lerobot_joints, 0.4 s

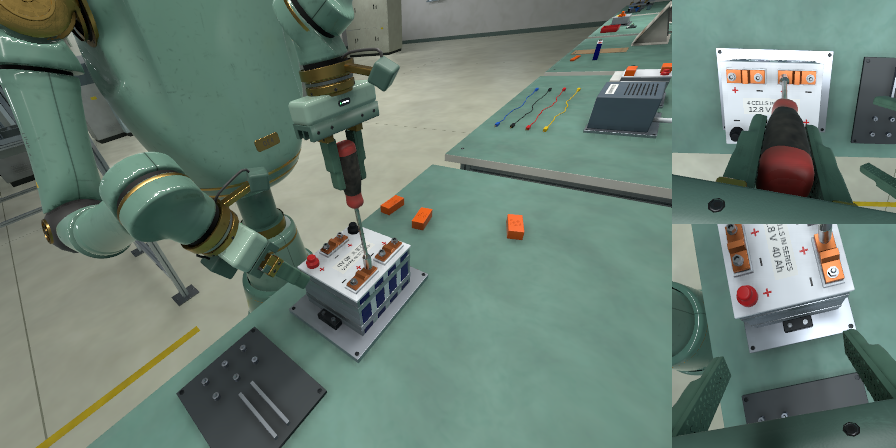R joints 5 19 -8 114 96 -128 -18, 346 -169 200, 1 50 -86, 100 -1 0, 94. L joints 109 -2 -122 93 -95 67 -122, 398 -39 306, 8 0 -100, -20 -98 -2, 29. Torso joints 522. Base. Camera 680 -335 504, -61 55 -57, 73 66 -15
{"right_j1.pos": 5.2, "right_j2.pos": 19.3, "right_j3.pos": -8.1, "right_j4.pos": 113.8, "right_j5.pos": 96.4, "right_j6.pos": -127.6, "right_j7.pos": -18.4, "right_grip.pos": 86, "left_j1.pos": 108.6, "left_j2.pos": -2.2, "left_j3.pos": -122.4, "left_j4.pos": 92.9, "left_j5.pos": -95.4, "left_j6.pos": 67.4, "left_j7.pos": -122.4, "left_grip.pos": 27, "t1.pos": 521.8, "forward.pos": 0.0, "left.pos": 0.0, "turn_left.pos": 0.0}

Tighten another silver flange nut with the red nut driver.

{"right_j1.pos": 5.2, "right_j2.pos": 19.3, "right_j3.pos": -8.2, "right_j4.pos": 113.6, "right_j5.pos": 96.5, "right_j6.pos": -127.6, "right_j7.pos": -18.4, "right_grip.pos": 86, "left_j1.pos": 108.5, "left_j2.pos": -2.0, "left_j3.pos": -122.8, "left_j4.pos": 92.6, "left_j5.pos": -94.7, "left_j6.pos": 66.7, "left_j7.pos": -141.5, "left_grip.pos": 18, "t1.pos": 521.7, "forward.pos": 0.0, "left.pos": 0.0, "turn_left.pos": 0.0}
